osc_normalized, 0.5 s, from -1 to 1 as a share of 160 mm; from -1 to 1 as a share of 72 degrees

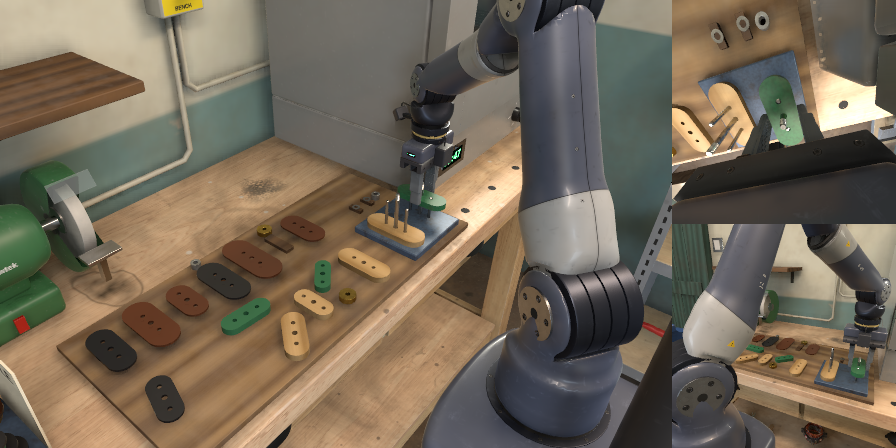R 434 -250 958, 0 0 -100, 1 -100 0, 39. Base. Camera -35 562 1536, 53 -62 -58, -76 -65 0

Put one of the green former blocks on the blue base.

[0.000, 0.002, -0.193, 0.000, 0.000, 0.000, 0.01, 0.000, 0.000, 0.000]
